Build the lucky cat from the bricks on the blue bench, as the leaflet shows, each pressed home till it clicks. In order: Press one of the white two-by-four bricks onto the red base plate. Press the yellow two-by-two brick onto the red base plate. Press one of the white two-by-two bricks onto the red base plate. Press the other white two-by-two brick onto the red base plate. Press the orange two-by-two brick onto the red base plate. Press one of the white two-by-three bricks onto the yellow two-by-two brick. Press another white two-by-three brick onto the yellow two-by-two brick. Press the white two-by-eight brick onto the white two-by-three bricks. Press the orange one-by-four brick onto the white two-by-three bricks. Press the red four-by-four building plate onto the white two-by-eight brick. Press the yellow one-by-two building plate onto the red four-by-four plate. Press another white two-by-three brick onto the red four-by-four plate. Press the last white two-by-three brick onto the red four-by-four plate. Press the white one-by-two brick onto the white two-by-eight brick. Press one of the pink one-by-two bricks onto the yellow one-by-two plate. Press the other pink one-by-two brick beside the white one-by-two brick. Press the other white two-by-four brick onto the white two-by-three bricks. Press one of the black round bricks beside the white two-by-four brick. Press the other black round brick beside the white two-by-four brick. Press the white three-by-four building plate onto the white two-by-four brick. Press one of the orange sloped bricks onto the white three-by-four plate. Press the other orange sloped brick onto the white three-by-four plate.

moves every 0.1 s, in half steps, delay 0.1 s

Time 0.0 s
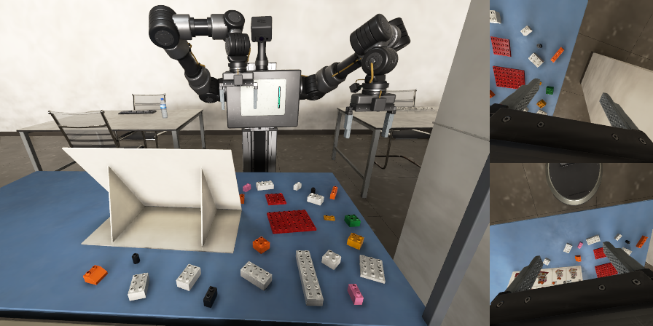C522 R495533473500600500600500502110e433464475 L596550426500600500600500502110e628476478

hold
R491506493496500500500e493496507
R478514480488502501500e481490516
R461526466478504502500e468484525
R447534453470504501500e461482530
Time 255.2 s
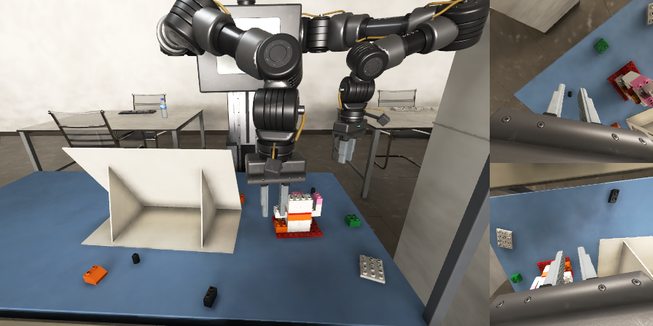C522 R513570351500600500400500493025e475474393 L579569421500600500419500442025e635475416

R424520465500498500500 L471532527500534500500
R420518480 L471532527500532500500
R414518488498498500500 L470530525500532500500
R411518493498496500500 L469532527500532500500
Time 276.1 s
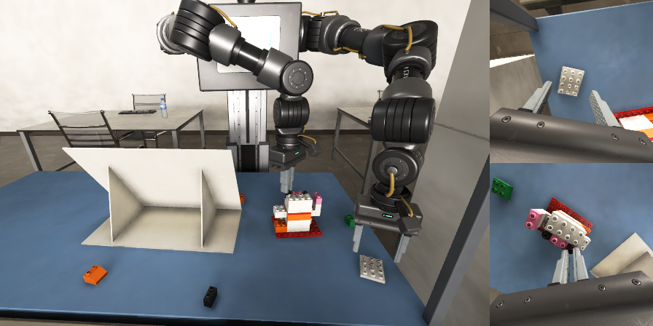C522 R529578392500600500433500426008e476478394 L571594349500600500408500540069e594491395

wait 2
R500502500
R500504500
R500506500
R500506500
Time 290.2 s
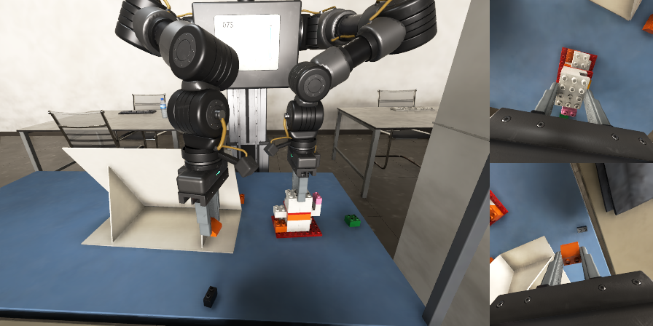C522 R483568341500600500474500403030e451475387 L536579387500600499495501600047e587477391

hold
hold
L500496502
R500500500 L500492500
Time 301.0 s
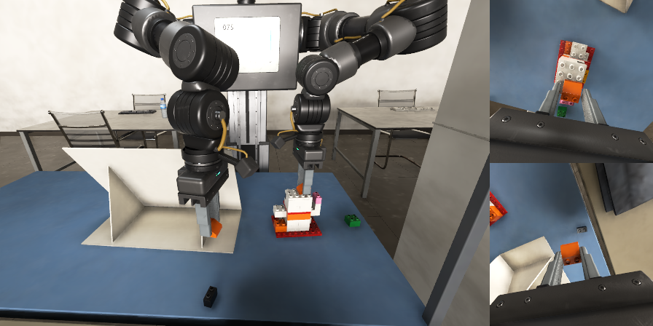C522 R483568340500600500474500403030e450476387 L540576390500600500495500600045e594477392

L500498502
L500498502
L500488502
L500478500
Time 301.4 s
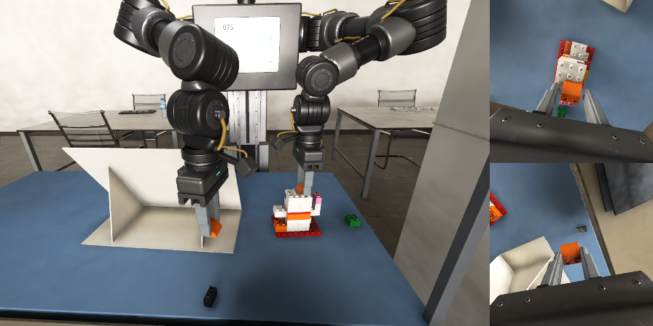C522 R483568340500600500474500403030e450476387 L540576390500600500495500600044e593477392

L500464500
L500460500
L500472500
L500490500
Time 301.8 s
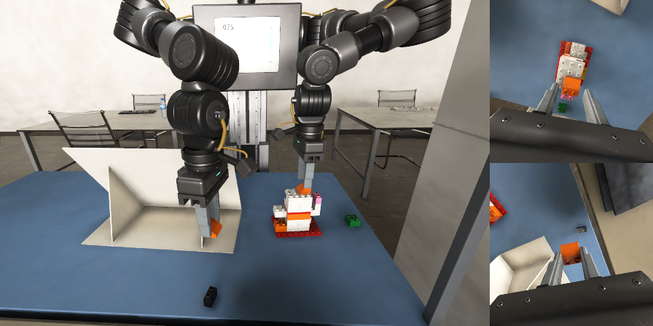C522 R483568340500600500474500403030e450476387 L540569390500600500495500600044e594473392

hold
L500500500
L502500502500500500540
L517496506500504500540
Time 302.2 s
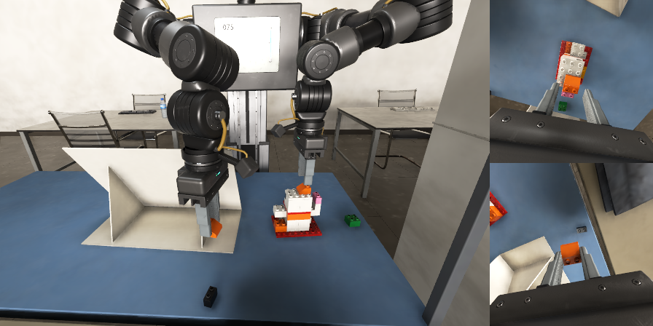C522 R484568340500600500474500403030e450476387 L540568390500600500495500600044e594472393

R504498502 L533492513500510500540
R522496504500498500500 L554486521500514500540
R545496506500496500500 L567484526500518498540
R567494507500496500500 L575480529500518498531
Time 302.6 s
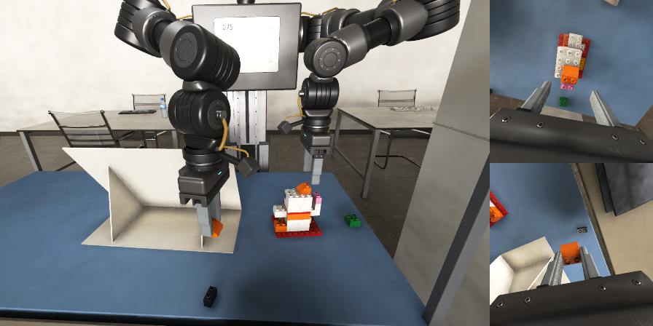C522 R485568341501600500474500403030e452476387 L547566392500600500501500600079e601470395

R581492510500494500500 L575480531502520500500
R584490518498492500500 L574480535502522500500
R579492526498492500500 L568484539500524500500e566482540
R569494543500490500500 L562486542500528500500e560484540
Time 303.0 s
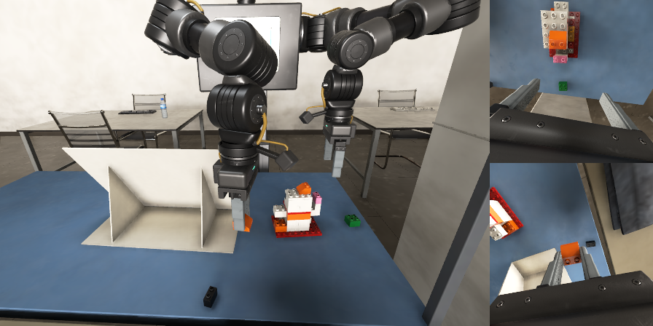C522 R501566343500600500479500402030e466476390 L562562399500600500516500599110e616467402

R560496560500488500500 L560488542502530500500
R555498569500488498500 L561488544502530498500
R553500571502488498500 L559490544500528498500
R550502575502488500500 L546492536500522500500
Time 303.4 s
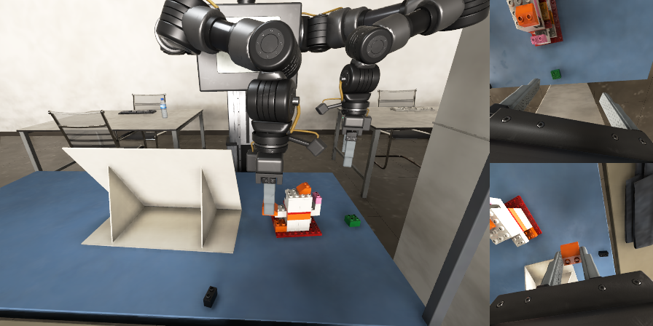C522 R514566354500600499486499401030e470474392 L576560408500600500537500593110e629464411

R544506578500486500500 L533494525500516500500
R536508581500486500500 L517498512
R532510581502488500500
R530514581502488500500
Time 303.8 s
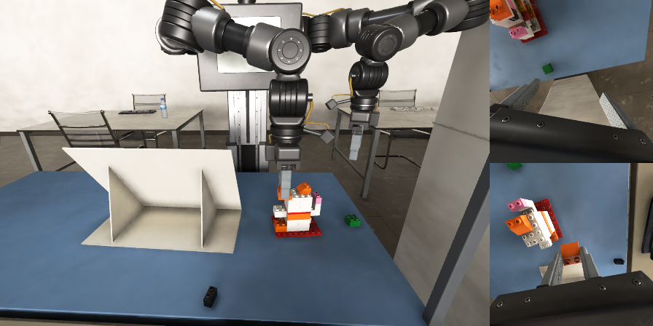C522 R524566371500600499496499400030e471474392 L583558414500600499548500588110e637464419

R532516577502488500500
R528518560500492500500
R524520540500496500500
R514512521
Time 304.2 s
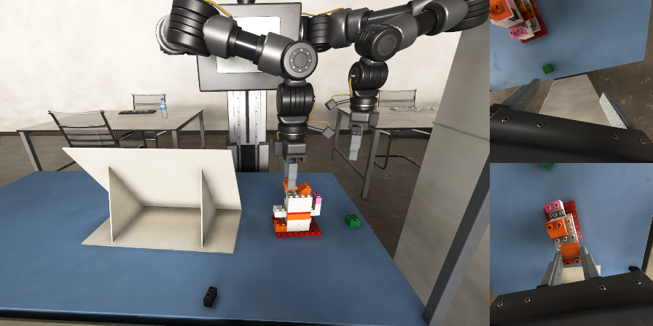C522 R530570386501600500504500400030e474477393 L583558414501600500548500588110e637464419

R503504506
hold
hold
hold
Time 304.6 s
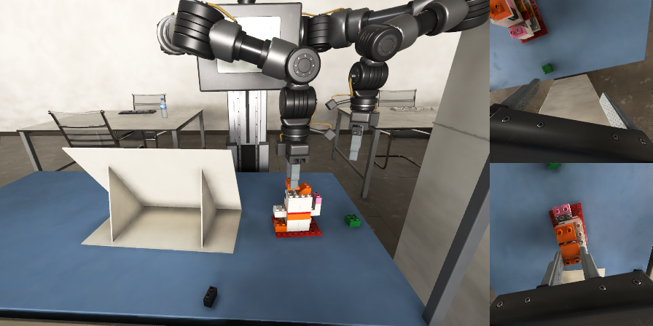C522 R532571389501600500505500400030e476478394 L583558414501600500548500588110e637464419

R498500502
R496502502
R496506502
R498508500
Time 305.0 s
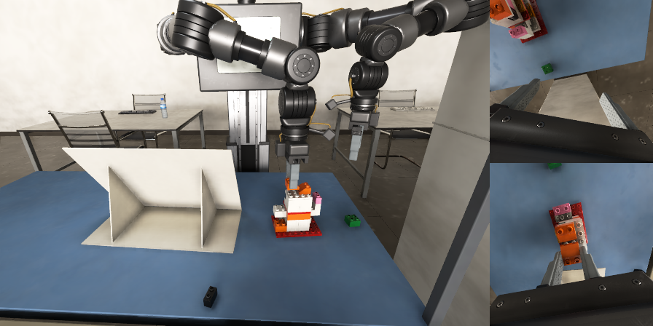C522 R531572389501600500505500400030e476478394 L583559414501600500548500588110e637464419

R500508500
R500508502
hold
hold
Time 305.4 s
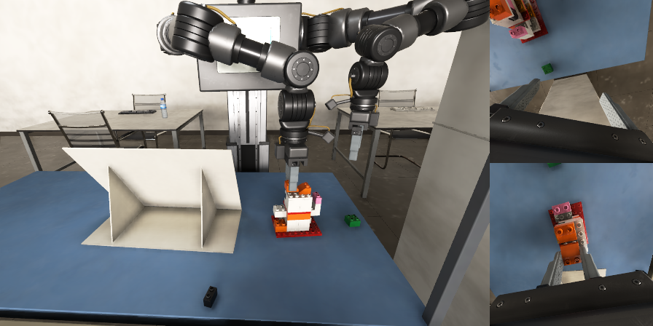C522 R531574390501600500505500400030e476480394 L583558414501600500548500588110e637464419

hold
R500500498
R502500498
hold
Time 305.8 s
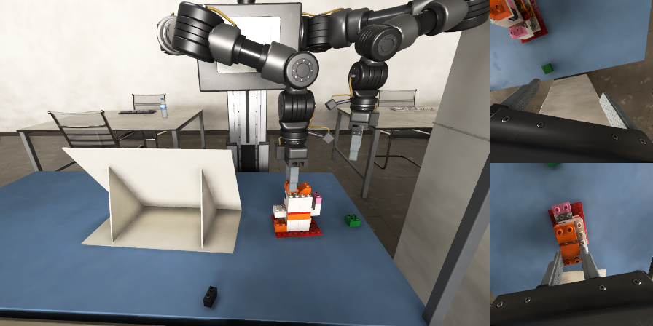C522 R531574389501600500505500400030e476480394 L583558414501600500548500588110e637464419

R502500502
hold
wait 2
R500502500
hold
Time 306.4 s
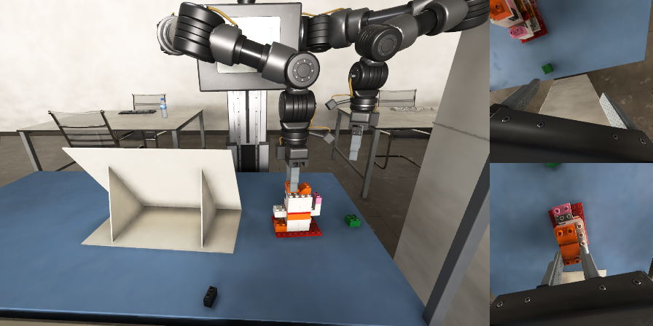C522 R532574389501600500505500400030e476480394 L583558414501600500548500588110e637464419

R500504500
R500504500
R500504500
R500504500
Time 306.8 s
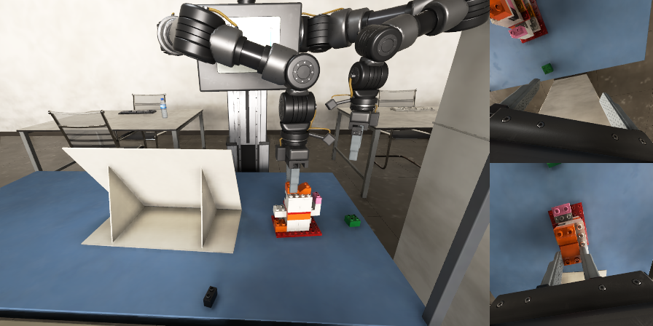C522 R532575389501600500505500400030e476480395 L583558414501600500548500588110e637464419

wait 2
R500504500
R500508500
R500512500
R500514500
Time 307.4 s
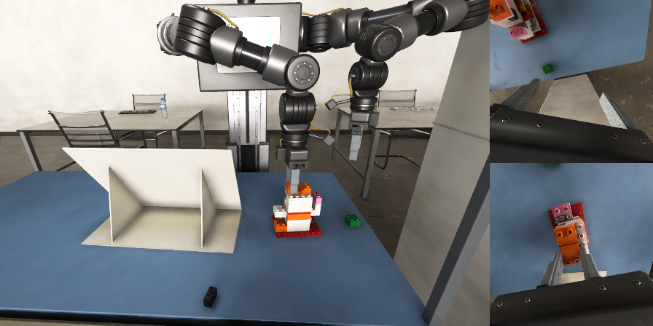C522 R532575389501600500505500400030e477481395 L583558414501600500548500588110e637464419

R500514500
R500514500
hold
hold
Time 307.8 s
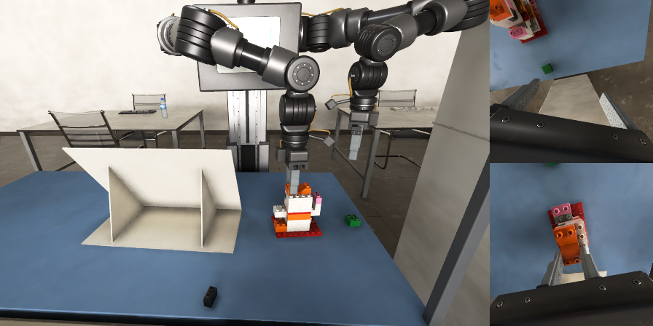C522 R532576389500600499505499400030e477481395 L583558414501600500548500588110e637464419

R500504498500500500514
R500506500
R500506500502500500500
hold
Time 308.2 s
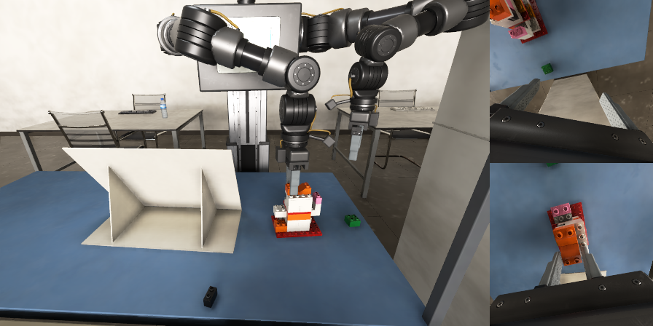C522 R532576389500600499505499400042e477481395 L583559414501600500548500588110e637464419

hold
R498498502
R498488500
R500476500
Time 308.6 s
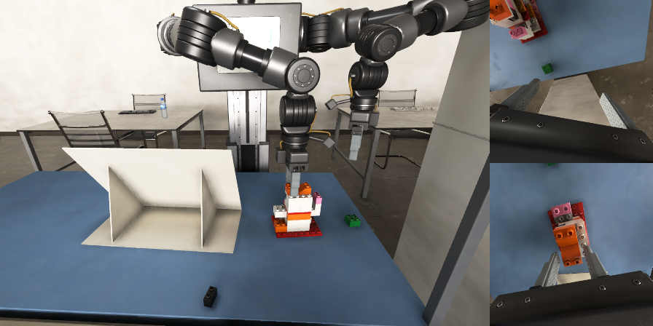C522 R532576389500600500505500400044e477481395 L583558414501600500548500588110e637464419

R500464500
R500458500
R500470502
R498488500
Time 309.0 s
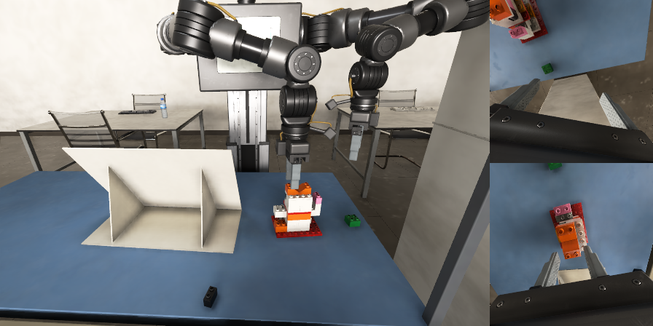C522 R532570389500600500505500400044e476477394 L583558414501600500548500588110e637464419

hold
R500500500
R498498502500498500540
R487492513500492500540
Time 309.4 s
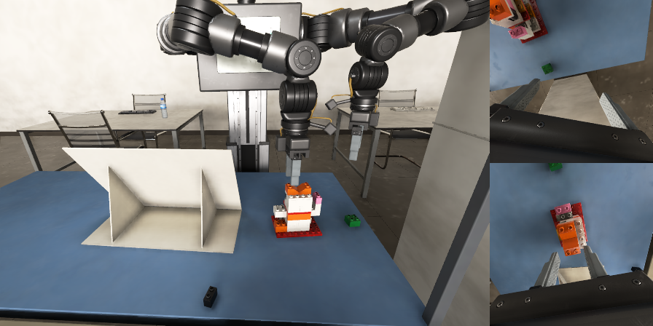C522 R532568389500600500505500400044e476476394 L583558414501600500548500588110e637464419

R474486527500486500540
R460476540498478500540e466464485
R453472551500470500540e465452487
R457480554500468500531e471466491
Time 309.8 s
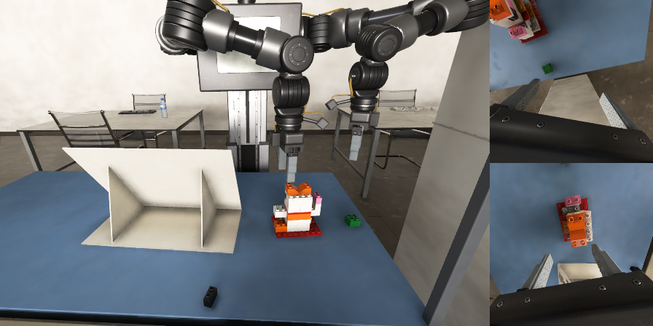C522 R525564396500600499517499402086e469469391 L583559414501600500548500588110e637464419

R469492555502468500500e483482496
R479500552502468502500e494494497
R479500552500468502500
R479500550500466500500
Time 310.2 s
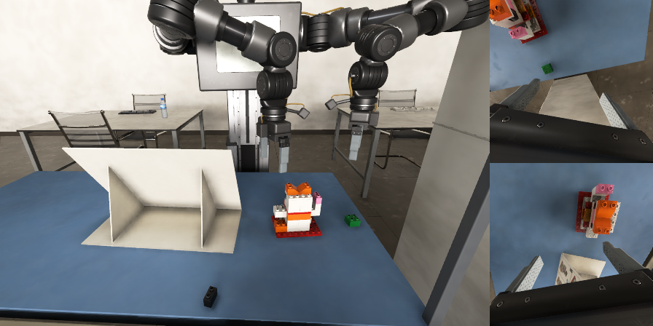C522 R519563407500600500540500409110e467467391 L583559414501600500548500588110e637464418

R477498551500466500500
R477498551502468500500
R477500553502468500500
R477500551500468500500
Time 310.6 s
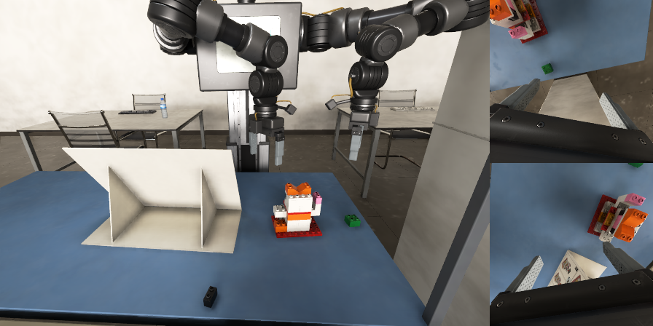C522 R514562418501600500561499421110e467466391 L583558414501600500548500588110e637464418

R479500548500468502500
R484498538500476502500
R488500525500484500500
R493500513500492500500
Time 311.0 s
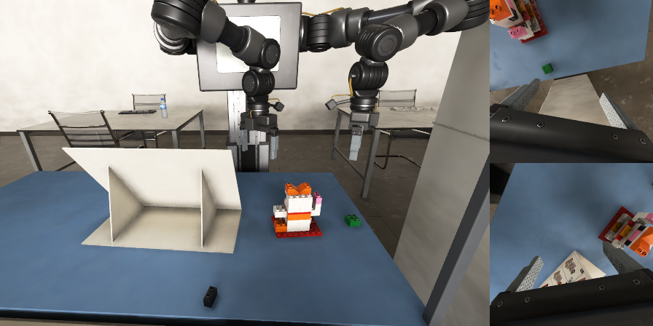C522 R510562427500600499576499435110e469466391 L583558414501600500548500588110e637464418

R496500504
hold
hold
hold
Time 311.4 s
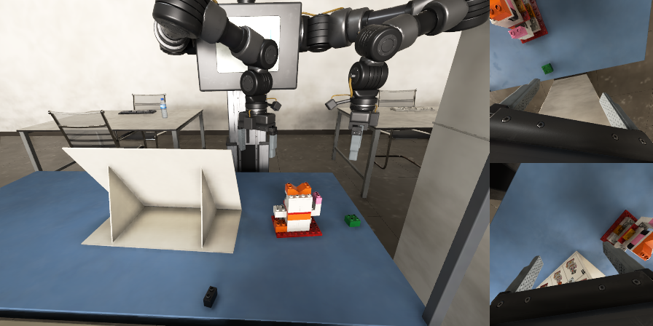C522 R509562428500600500577499437110e469466391 L583558414501600500548500588110e637464418

hold
hold
hold
hold
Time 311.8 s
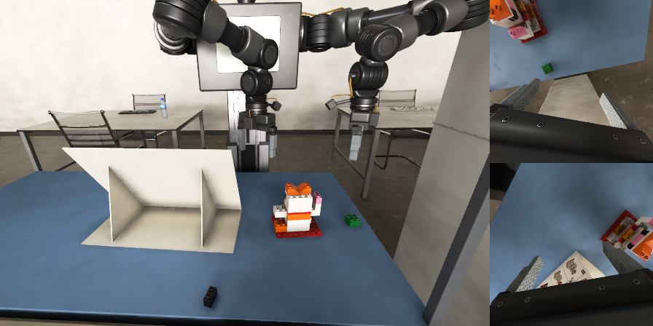C522 R510562428500600500577500437110e469466391 L583558414501600500548500588110e637464418

hold
hold
hold
hold
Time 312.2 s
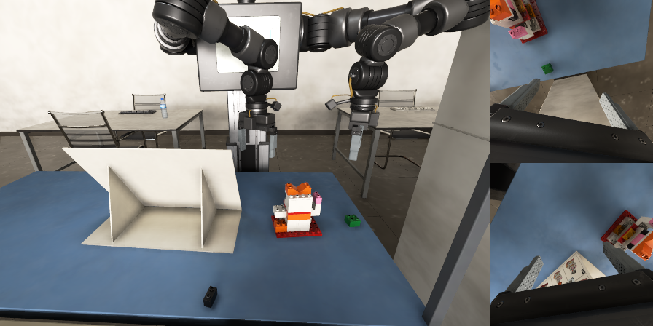C522 R509562428500600500577500437110e469466391 L583558414501600500548500588110e637464418

done
